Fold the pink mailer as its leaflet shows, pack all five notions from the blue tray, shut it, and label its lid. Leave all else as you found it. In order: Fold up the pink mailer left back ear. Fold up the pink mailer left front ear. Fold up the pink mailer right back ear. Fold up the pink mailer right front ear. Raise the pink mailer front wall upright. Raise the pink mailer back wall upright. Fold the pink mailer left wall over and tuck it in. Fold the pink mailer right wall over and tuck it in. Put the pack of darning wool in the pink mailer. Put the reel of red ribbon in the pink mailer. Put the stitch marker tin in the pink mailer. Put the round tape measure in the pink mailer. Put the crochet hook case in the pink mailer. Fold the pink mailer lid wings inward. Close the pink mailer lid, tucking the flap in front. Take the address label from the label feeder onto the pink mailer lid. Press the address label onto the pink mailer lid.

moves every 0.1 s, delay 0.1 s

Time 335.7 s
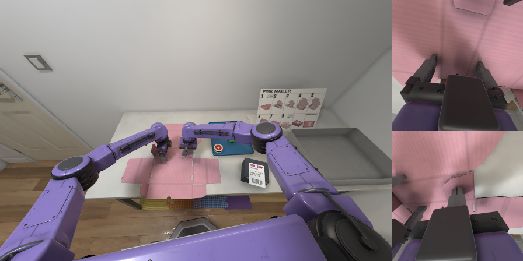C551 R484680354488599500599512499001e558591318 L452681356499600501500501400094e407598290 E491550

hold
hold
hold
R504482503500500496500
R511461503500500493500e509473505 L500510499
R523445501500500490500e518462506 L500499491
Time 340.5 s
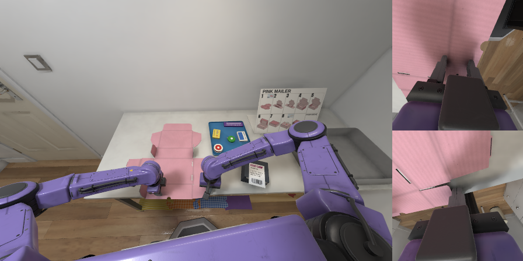C551 R515680298498598482599500489000e586584313 L451681302499600501500501400050e380596269 E491550

R496496502493495512500
R495496503496492516500e526508485
R494495503500491521500e531509480
R494495503502492523500e534510476
R493495503504495526500e536509472
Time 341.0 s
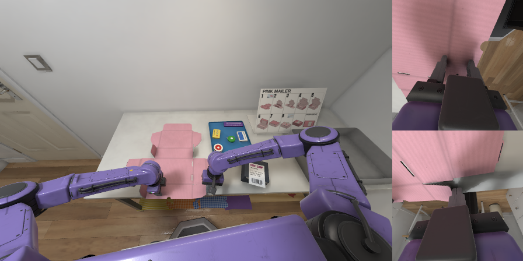C551 R514679298482595473598517497000e594586309 L451681302499600501500501400050e380596269 E491550

R492495502504499526500e537509469
R491497502504502527500
R489498502505505525500
R486498502508508518500
R483496501511510509500
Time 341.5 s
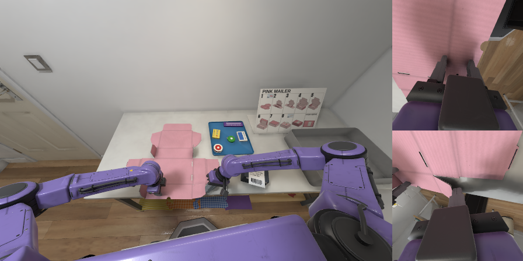C551 R511678299451585479587550499000e607589298 L451681303499600501500501400050e379596269 E491550

R478492500513509497500
R476486500514507489500
R473482502511504482500
R473482504508502479500e453500539
R472485504504501479500e443497541
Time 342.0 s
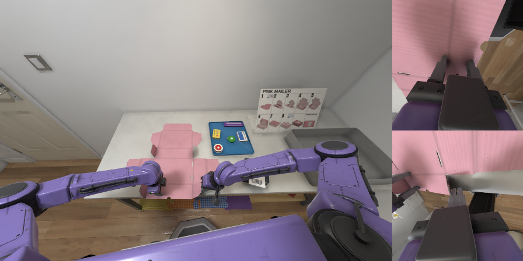C551 R503674298457590498590543499001e605591299 L451681303499600501500501400050e380596269 E491550

R471490502502500480500e438496538
R470497502500500483500e438497532
R469503502500500486500e441499525
R469511502500500489500e446505517
R471516502500500492500
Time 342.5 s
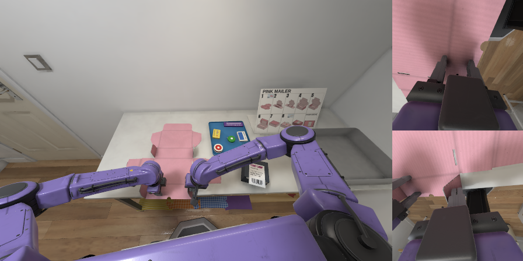C551 R492671299481598500598519499001e582590314 L452681302499600501500501400050e380596269 E491550

R476523502500500494500
R481527502
R488522502
R494513502
hold
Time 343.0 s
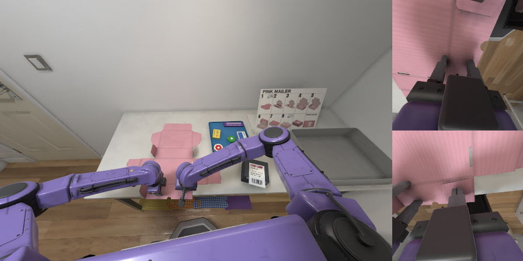C551 R484680299488599500599512499001e567595316 L452681302499600501500501400050e380596269 E491550

hold
hold
R505480501500500496500e502487504
R512458500500499492500e501472507
R520444500500497490500e505461508
R524447500500493490500e508461506
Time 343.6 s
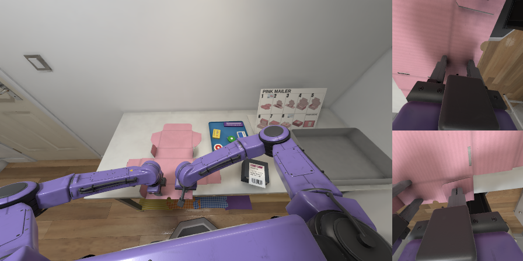C551 R485675299490600500600510499001e566592317 L452681302499600501500501400050e380596269 E491550

R520463500500487492500
R513479501500480495540
R506491502500476497540
R503497502500474498540e502500500
R502498503500474499540
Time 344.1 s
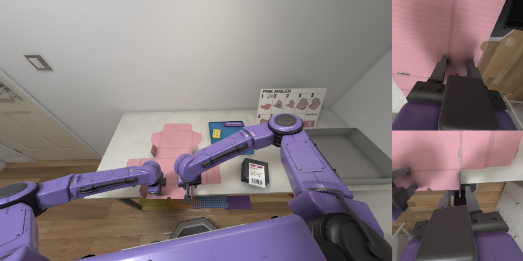C551 R492660299500600501598500518042e569581319 L452681302499600501500501400050e380596269 E491550

R502499502500474499532
R502499502500474500500e503502499
R501499502500474499500
R501499502500474500500e503503499
R501499503500474499500
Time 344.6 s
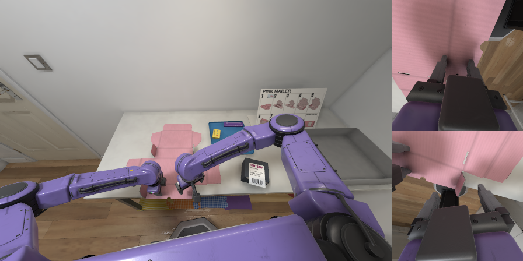C551 R493659299500600501586499552094e570582319 L452681302499600501500501400050e380596269 E491550

R502499502500474500500e504506498
R502499502501474499500
R502499502501474500500
R502499502501474500500 L501509501
R502499502500475500500e505502499 L504500507
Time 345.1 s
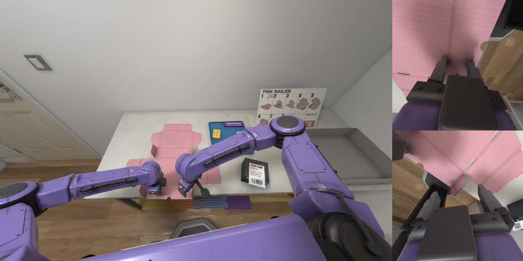C551 R493659300501600502561498579094e571583318 L452681302499600501500501400050e380596269 E491550

R501499502500475499500 L509491514500500500540
R502501502500475499500e504505499 L515489525500500499540
R502502502500474499500 L519490531500500500526
R503504501500474500500e504509498 L520495533e522503522
R502508500501475500500e503510498 L521498534e524505522
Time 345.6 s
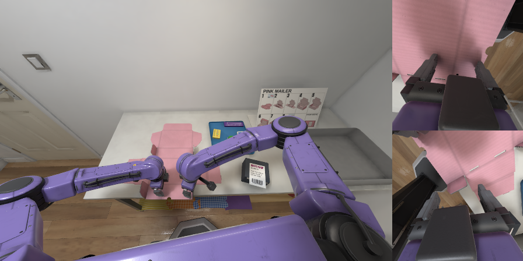C551 R494658300500600502530497595094e573583317 L455678307500600500500500400094e384595272 E491550

R502524499503479500500e501518496 L521500535e525506521
R501537499504483499500e496524496 L522501535e527505521
R501535498 L522501535e527504520
R500521498502495500500 L520501533e526503518
L515501524
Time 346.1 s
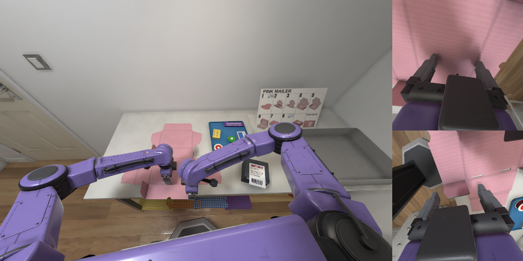C551 R494667300500600505502495600094e572590316 L464678321499600500500500400094e394597282 E491550

R500502499
hold
L500500501
hold
hold
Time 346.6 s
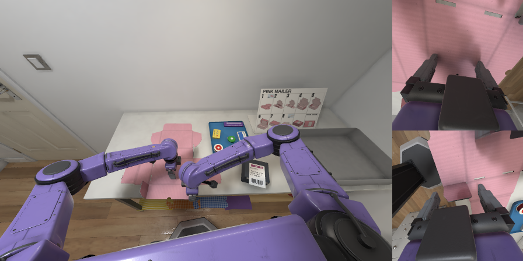C551 R494669299500600506501494600094e572592316 L468678328499600500500500400094e399597285 E491550

R501504503 L499504500
R501506506 L499507500
R501507506 L498508499
R500504504 L499507500
L499506500
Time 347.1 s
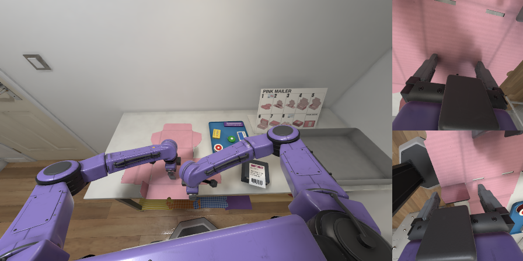C551 R495671301500600506501494600094e573592315 L467680327499600500500500400094e399598285 E491550

L500507500
L500510500
L500513500
R500500502 L500514500500501500500
R500499505
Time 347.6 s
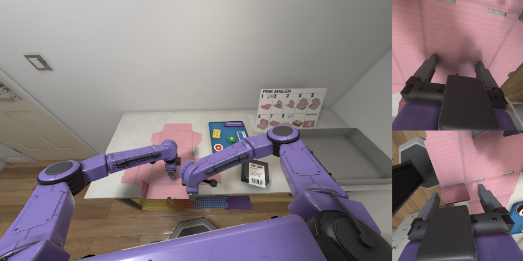C551 R495671302500600507501493600094e573593316 L467681329499600501500501400094e400598286 E491550

R500496508501500500500
R500492510 L500514499
R500487513 L500514499500502500500
R500484517502500500500
R500482522e504490501
